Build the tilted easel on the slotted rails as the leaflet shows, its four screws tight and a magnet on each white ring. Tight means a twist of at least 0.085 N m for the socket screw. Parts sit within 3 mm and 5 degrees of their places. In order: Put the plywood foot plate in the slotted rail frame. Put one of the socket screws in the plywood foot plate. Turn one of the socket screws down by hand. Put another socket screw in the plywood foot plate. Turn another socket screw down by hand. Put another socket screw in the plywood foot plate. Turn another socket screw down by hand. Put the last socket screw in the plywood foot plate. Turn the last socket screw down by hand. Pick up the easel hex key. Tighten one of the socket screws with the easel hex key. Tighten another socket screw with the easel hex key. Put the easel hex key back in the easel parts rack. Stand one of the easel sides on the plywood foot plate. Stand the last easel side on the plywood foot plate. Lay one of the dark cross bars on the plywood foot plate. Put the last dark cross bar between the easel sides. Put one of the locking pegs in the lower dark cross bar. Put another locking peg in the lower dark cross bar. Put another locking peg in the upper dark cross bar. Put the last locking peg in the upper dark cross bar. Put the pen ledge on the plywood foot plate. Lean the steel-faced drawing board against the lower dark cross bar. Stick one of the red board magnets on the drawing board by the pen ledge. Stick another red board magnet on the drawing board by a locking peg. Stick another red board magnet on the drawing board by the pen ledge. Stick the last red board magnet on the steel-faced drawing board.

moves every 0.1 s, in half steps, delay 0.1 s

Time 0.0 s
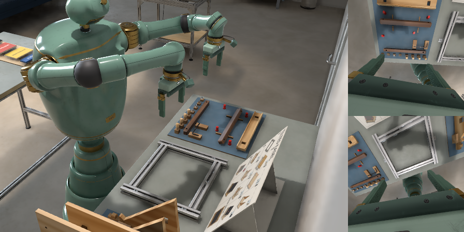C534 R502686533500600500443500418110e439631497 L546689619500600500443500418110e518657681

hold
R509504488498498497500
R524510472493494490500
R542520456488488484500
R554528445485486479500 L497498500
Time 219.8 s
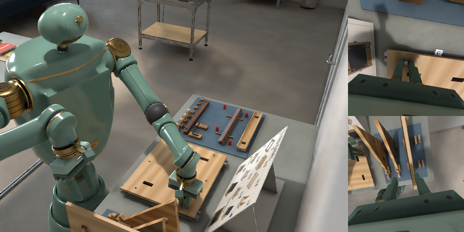C534 R444685425523597488460498408045e364655420 L515751475500600500411500545016e488698542

L498500501500438500500
L498500501500438500500
L498498501500438500500
L500498503502450499500
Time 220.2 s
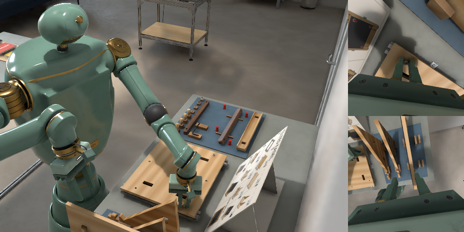C534 R444685425523597488460498408045e364655420 L514751475500600500400500500016e487699541

L498500501500476500500
L500500500500494500500
hold
hold
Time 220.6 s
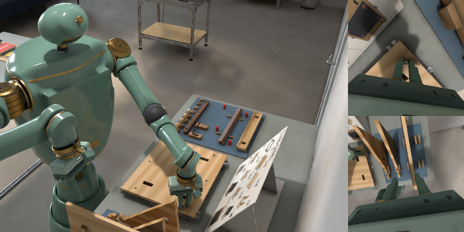C534 R444685425523597488460498408045e364655420 L514751475500600500401500483016e486699541

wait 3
L500498500500500500496
hold
L498498501500500500497
L498500501
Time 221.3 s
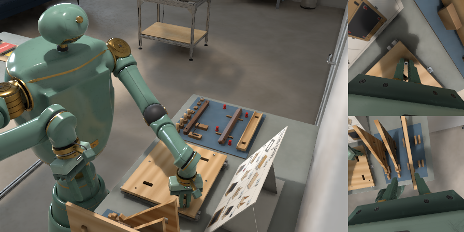C534 R444685425523597488460498408045e364655420 L514751475500600500401500483012e486699541

L498500501500500500497
hold
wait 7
L500498500
hold
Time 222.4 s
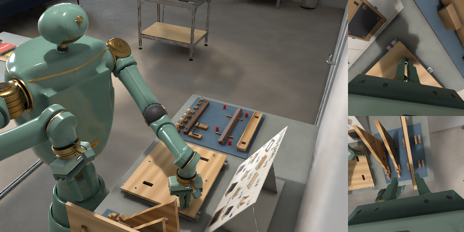C534 R444685425523597488460498408045e364655420 L514751475500600500401500483008e486699541

hold
hold
hold
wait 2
L500498500500518500500
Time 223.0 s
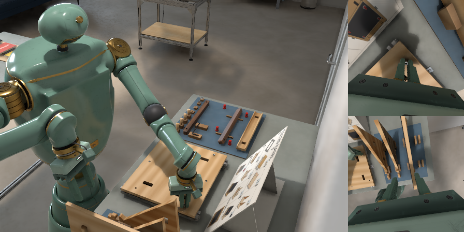C534 R444685425523597488460498408045e364655420 L514751475500600501401500483008e486699540

L500498500500550500500
L500498500500574500500
L501498502498580501500
L501498502498580501500
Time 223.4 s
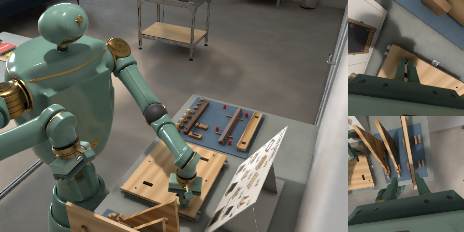C534 R444685425523597488460498408045e364655420 L514751475500600501402500522008e487698541

L501498502500580500500
L500498500500582500500
L500498500500582500500
L500498500500580500500
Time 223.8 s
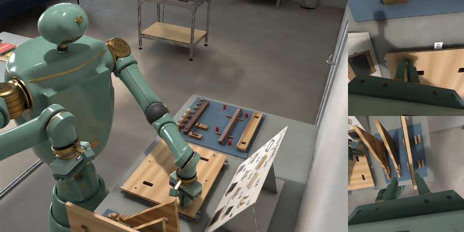C534 R444685425523597488460498408045e364655420 L515751475499600501432499573008e488698541

L500498500499580498500
L501498502499580498500
L501498502500580500500
L501498502500582500500
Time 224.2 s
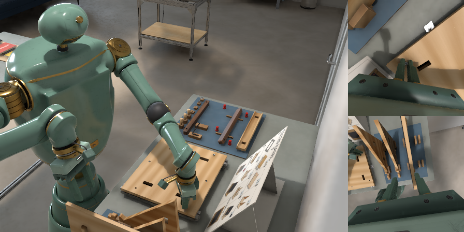C534 R444685425523597488460498408045e364655420 L515751475500600500485500599008e489698542

L500498500500582500500
L498498501500582500500
L498498501500580500500
L498498501500580500500
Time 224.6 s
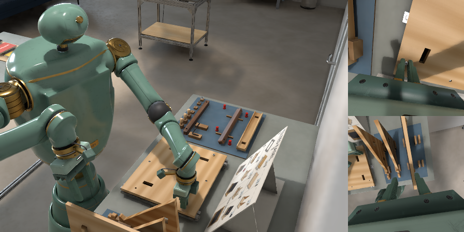C534 R444685425523597488460498408045e364655420 L515751475500600501543499590008e490697543

L500498500500580500500
L500498500500580500500
L500498500498582501500
L500498500498580501500
